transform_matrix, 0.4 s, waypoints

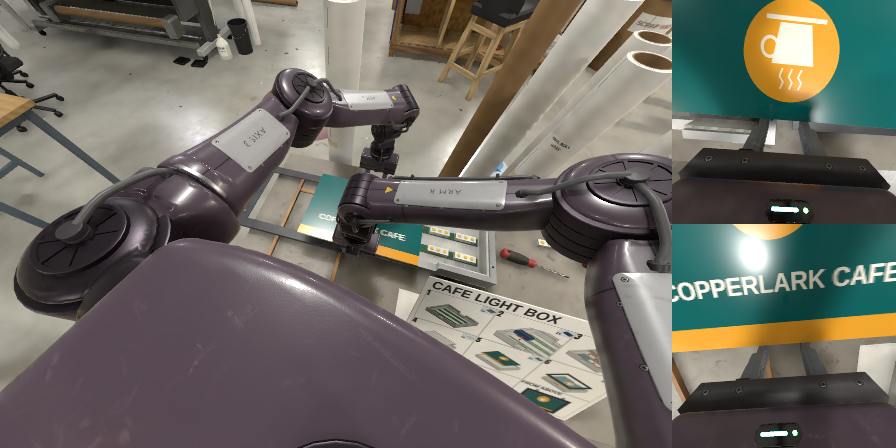R 356 125 969, 9 2 -100, 25 -97 0, 45. L 613 190 968, -9 -3 -100, -25 97 0, 42. Base. Head 32 60. Camera 115 37 1572, 42 26 -87, 52 -85 0
right matrix: 0.965 0.247 0.090 0.356 0.246 -0.969 0.024 0.125 0.093 -0.001 -0.996 0.969; gripper: 0.045
left matrix: -0.965 -0.246 -0.093 0.613 -0.245 0.969 -0.027 0.190 0.097 -0.003 -0.995 0.968; gripper: 0.042
base: 0.000 0.000 0.000
head: 0.550 1.049

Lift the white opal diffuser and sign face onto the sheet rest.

right matrix: 0.964 0.247 0.101 0.359 0.246 -0.969 0.027 0.126 0.105 -0.001 -0.995 0.970
left matrix: -0.964 -0.246 -0.102 0.611 -0.245 0.969 -0.027 0.188 0.105 -0.001 -0.994 0.969
base: -0.008 0.002 0.000
head: 0.548 1.049
